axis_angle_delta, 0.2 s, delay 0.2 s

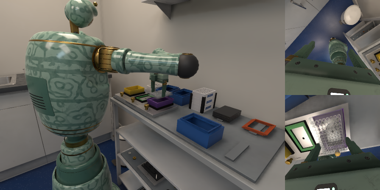R 346 -338 115, 1 0 -100, -35 -94 -1, 81. L 379 345 219, 0 0 -100, 29 -96 0, 110. Base. Camera -432 -717 400, 80 50 -33, 53 -85 1

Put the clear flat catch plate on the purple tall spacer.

right position: -0.3 -0.2 -1.1; rotation: -0.42 0.90 -0.07 0.3; gripper: 6.8
left position: 0.1 0.0 0.0
base: 0.0 0.0 0.0
